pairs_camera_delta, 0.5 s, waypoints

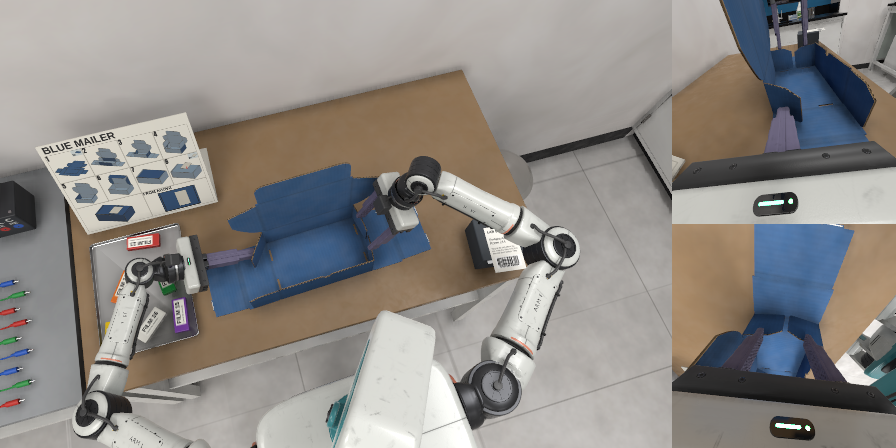R 78 14 1173, -37 42 83, 31 89 -32, 75. L -214 74 1204, 89 -15 44, 32 89 -34, 0. Base. Camera 1181, 1 -37 -93

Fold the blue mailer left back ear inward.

R: position x=+1 y=+9 z=+24 rotation rx=-0.8 ry=+1.8 rz=-0.8 grip=+2 | L: position x=+63 y=-18 z=+10 rotation rx=-0.3 ry=+0.2 rz=+0.2 grip=+1 | base forward=+0 left=+0 turn_left=+0.0
